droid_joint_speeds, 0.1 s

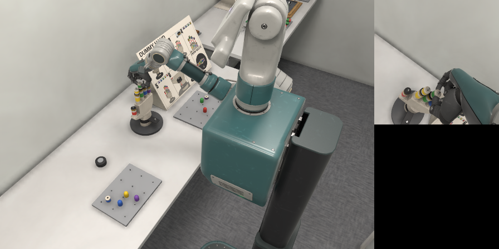R joints 25 34 -8 103 29 -83 15, 587 -279 986, 4 -1 -100, 100 -3 4, 5, tips 17 32 107, 18 60 108, 7 45 62, -10 43 56, -22 41 51. Torso joints 776. Base. Camera -84 516 1809, 35 -61 -71, -87 -50 0

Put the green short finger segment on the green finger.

[0.00, 0.00, 0.00, 0.00, 0.00, 0.00, 0.00, 1.00, 0.000, 0.000, 0.000, 0.000, 0.000, 0.000, 0.000, 0.000, 0.000, 0.000, 0.000, 0.000, 0.000, 0.000, 0.000, 0.000, 0.000, 0.000, 0.00]
